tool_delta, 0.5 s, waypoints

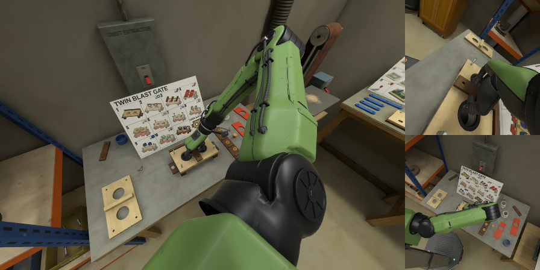R -36 583 346, -3 100 0, -86 -2 -51, 14, tips 17 26 107, 17 66 108, 7 44 63, -10 42 57. Base. Head -49 52. Camera 635, 0 78 62, 100 0 0

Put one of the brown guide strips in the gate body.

R499500506500500500497t500501499i500498499m500501500r500501499 B500500500
